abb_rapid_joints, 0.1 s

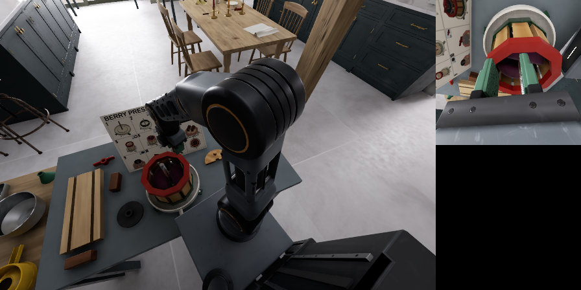R joints -12 2 127 1 51 -95, 382 70 1010, -1 2 -100, -96 -28 0, 34. Torso joints 505. Base. Camera 1 127 1522, 48 -31 -82, -55 -84 0
MoveAbsJ [-11.7,1.6,127.2,1.2,51.4,-95.3], vmax, fine, tool0;
g_MoveTo 34.3;
Set_torso [505.0];
Set_base [0.0,0.0,0.0];

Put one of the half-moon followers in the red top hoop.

MoveAbsJ [-7.2,2.9,129.2,0.6,47.9,-83.7], vmax, fine, tool0;
